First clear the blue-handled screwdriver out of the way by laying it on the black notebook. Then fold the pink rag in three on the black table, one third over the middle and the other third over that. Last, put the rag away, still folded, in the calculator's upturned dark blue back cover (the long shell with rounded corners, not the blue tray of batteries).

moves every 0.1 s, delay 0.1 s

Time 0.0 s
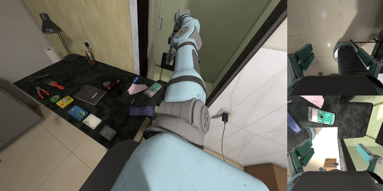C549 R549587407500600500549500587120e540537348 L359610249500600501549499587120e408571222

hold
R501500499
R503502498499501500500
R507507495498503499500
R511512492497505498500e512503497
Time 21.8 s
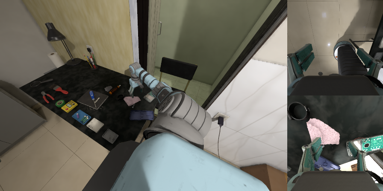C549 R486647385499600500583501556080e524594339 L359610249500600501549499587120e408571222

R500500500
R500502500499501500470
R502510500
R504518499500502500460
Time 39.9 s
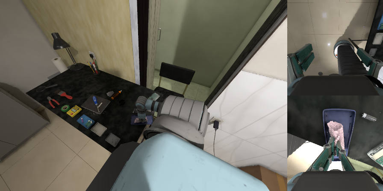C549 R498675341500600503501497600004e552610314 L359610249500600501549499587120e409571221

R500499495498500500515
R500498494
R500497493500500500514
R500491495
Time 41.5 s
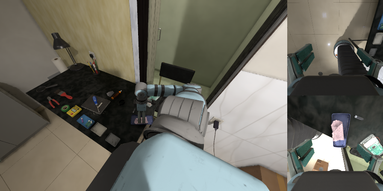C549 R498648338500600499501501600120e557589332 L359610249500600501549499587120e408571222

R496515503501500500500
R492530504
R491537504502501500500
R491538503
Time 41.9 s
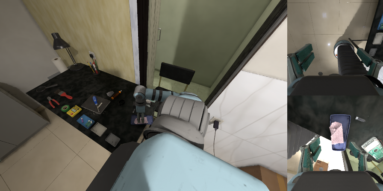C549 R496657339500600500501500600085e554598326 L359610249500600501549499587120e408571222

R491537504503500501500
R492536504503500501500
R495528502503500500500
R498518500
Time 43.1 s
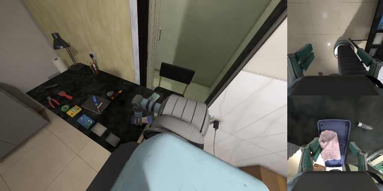C549 R492677345500600503502497600085e544613314 L359610249500600501549499587120e409571222

R500500504
R500499501
R500495498
R501488497500500500510
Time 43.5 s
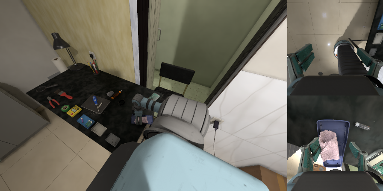C549 R492677346500600503502497600085e543612315 L359610249500600501549499587120e408571222

R501476498
R501465498500500500534
R500458499
R499457500
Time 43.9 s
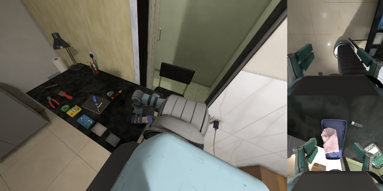C549 R493664345500600504502496600110e547608319 L359610249500600501549499587120e408571222

R499461500
R500466500
R500480500
hold
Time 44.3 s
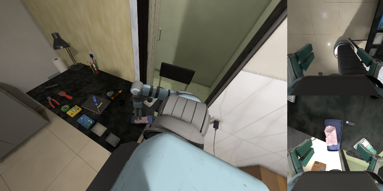C549 R492648345500600504501496600120e550598329 L359610249500600501549499587120e408571222

hold
hold
hold
hold
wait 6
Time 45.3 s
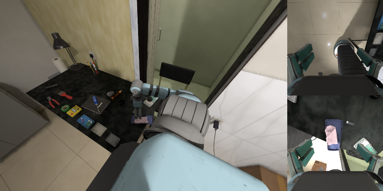C549 R492648345500600503501497600120e550597330 L359610249500600501549499587120e408571222

hold
hold
hold
hold
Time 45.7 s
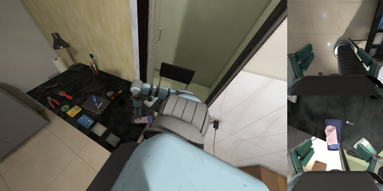C549 R492648345500600503501497600120e550597330 L359610249500600501549499587120e408571222

hold
hold
hold
hold
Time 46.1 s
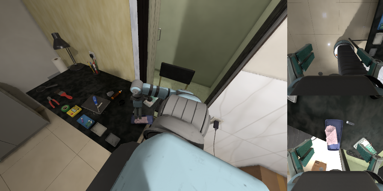C549 R492648345500600503501497600120e550597330 L359610249500600501549499587120e408571222

done
